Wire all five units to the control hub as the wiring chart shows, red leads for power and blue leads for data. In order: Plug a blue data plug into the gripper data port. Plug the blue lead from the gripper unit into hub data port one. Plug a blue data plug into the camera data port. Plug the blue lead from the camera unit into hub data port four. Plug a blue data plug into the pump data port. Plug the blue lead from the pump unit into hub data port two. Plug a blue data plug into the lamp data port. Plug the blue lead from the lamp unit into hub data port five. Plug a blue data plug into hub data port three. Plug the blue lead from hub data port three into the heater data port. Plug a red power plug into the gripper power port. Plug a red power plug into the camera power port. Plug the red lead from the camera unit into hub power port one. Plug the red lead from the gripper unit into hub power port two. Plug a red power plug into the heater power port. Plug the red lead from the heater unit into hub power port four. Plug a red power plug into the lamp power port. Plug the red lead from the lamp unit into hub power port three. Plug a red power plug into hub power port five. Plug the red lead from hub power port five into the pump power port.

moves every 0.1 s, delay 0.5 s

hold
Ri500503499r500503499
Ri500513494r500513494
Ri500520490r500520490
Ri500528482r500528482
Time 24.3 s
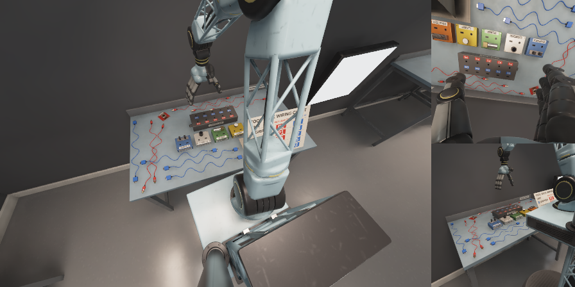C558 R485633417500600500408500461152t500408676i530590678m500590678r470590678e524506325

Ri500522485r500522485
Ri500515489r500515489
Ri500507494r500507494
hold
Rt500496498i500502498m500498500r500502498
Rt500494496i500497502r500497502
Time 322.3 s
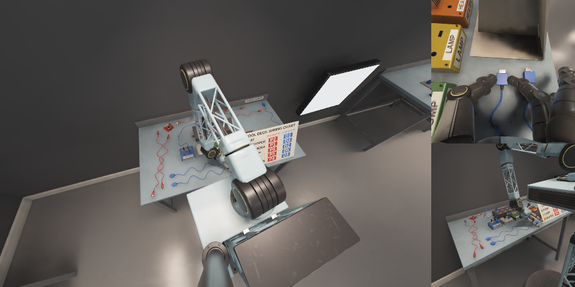C558 R533753376564575516527498404020t500475676i530614666m500519678r470616664e481588390

R497477505501508500500t500504499i500499500m500494498r500504498
R494483511500511500500t500503499i500504498m500495498r500507495
R492490517500514499500t500504499i500506497r500508495
R491495519500515499500m500493498r500504497
R490497520500515500500t500505499r500500499
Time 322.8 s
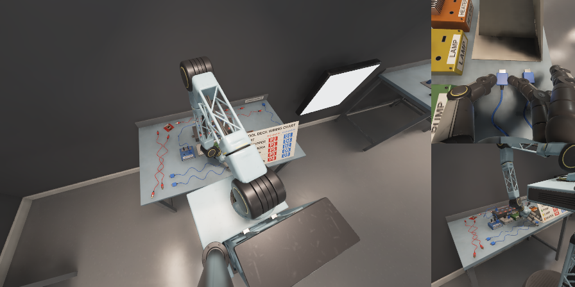C558 R533750376564575515525499403021t500475676i530602673m500519678r470607671e482584388

R490498521500515500500t500503499i500502499m500495499r500501499
R490498521500515500500t500504499i500503498
R490498520500516500500t500503499i500504498r500507495e525505510
R490499520500516500500i500504497r500507495
R491500520501515500500i500503498
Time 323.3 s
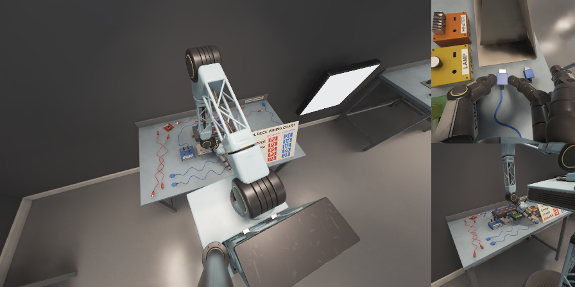C558 R529741382567574502504500400021t500475676i530603672m500520678r470613667e490574388

R491502519501514500500i500502498r500505496
R492505517500514500500
R493506514500512500500
R496504511500509500500
R497502506500505500500
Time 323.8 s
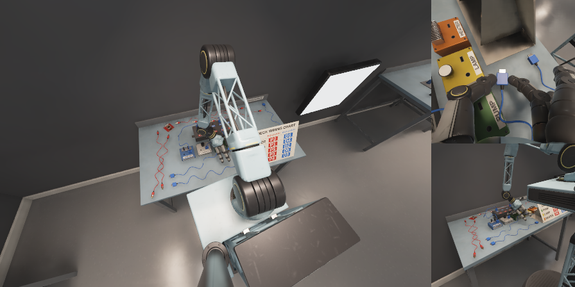C558 R524739393565574483475500403022t500475676i530608670m500520678r470611668e502575393

R499501502500502500500
hold
hold
R500500500
hold
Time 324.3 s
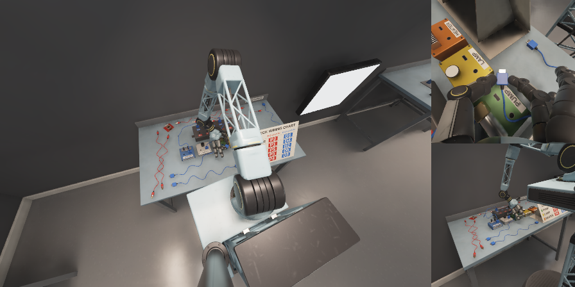C558 R520741401559574469454500411022t500475676i530609668m500520678r470612667e509581397

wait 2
R501501500
R502502501
R502502501
R501502501
R500502501
hold
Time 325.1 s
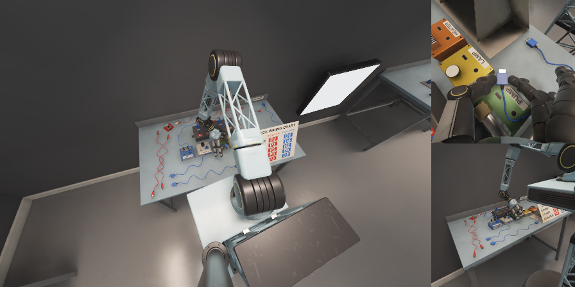C558 R519742401559574468452500412022t500475676i530609668m500520678r470612667e509582397

R500501500
R500502500
R500502500
R500502500
R500502500
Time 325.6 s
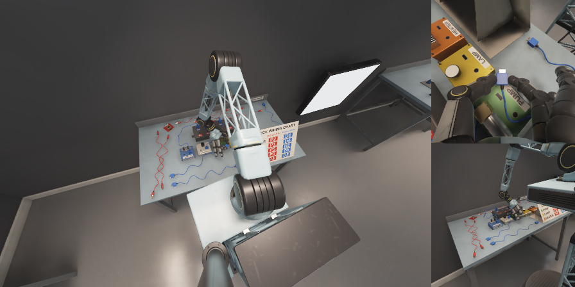C558 R520743402559574468452500412022t500475676i530609668m500520678r470612667e509583398

R500500500
hold
hold
hold
hold
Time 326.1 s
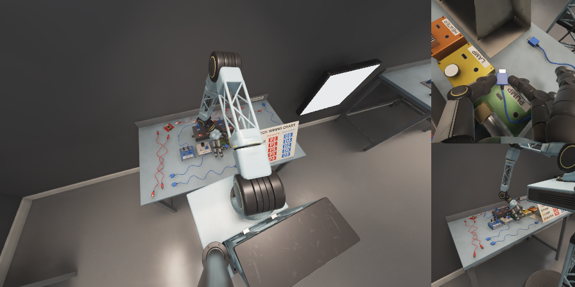C558 R520744402559574468452500412022t500475676i530609668m500520678r470612667e509584398

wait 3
R500500500
hold
hold
R499502500498501496500t500501500m500497499r500502498
R499503501496502492500t500501500m500499500r500501500
R498505502494502490500t500499500m500501500
R498505502494501489500m500501500r500502499
R499505501494501489500t500498500m500501500
R499503501495501490500r500498501
R499502500497501494500r500499501
hold
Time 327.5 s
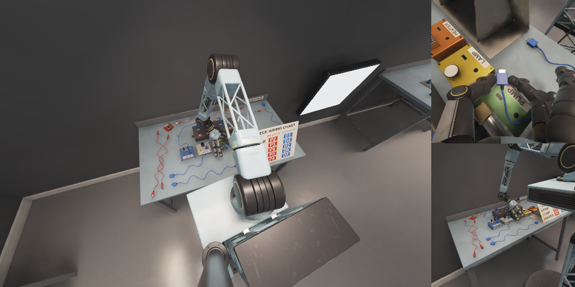C558 R520744402562570465451500413022t500475676i530609668m500520678r470611668e507587399

Rr500499501
Rr500499500
hold
Rr500501499
hold
